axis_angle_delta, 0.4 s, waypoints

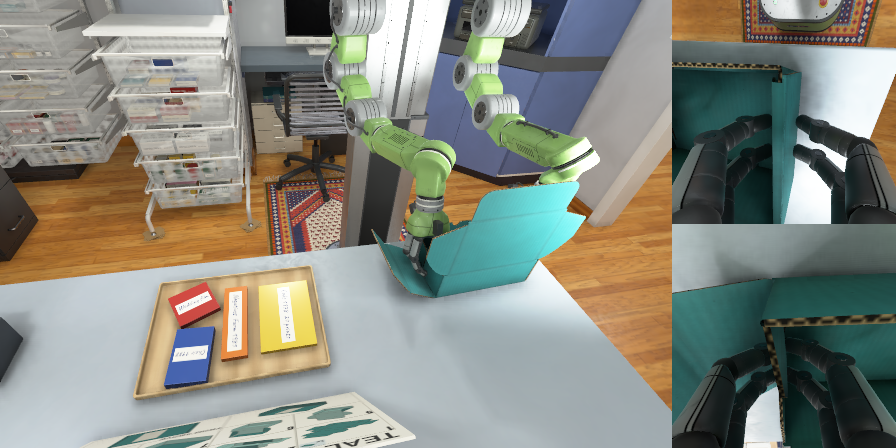R 555 -95 902, 32 2 -95, -6 100 0, 0, tips 18 -6 145, 18 7 145, -18 3 145, -18 -10 146. L 526 130 917, 4 -24 -97, -7 97 -25, 22, tips 18 19 143, 18 -19 143, -18 -18 143, -18 17 143. Base. Camera 1050 -426 1500, -74 16 -65, 17 98 5

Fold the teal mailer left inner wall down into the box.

right position: -0.5 -0.2 -1.5; rotation: -0.65 -0.76 0.06 0.3; gripper: 0.0; thumb: 0.0 1.9 -1.0; index: 0.0 -2.9 -1.7; middle: 0.0 -2.9 -1.8; ring: 0.0 3.1 -1.8
left position: -1.2 0.6 -0.2; rotation: 0.24 -0.97 0.01 11.1; gripper: 0.3; thumb: 0.0 -1.1 -0.3; index: 0.0 1.8 -0.6; middle: 0.0 1.8 -0.6; ring: 0.0 -1.8 -0.6
base: 0.0 0.0 0.0
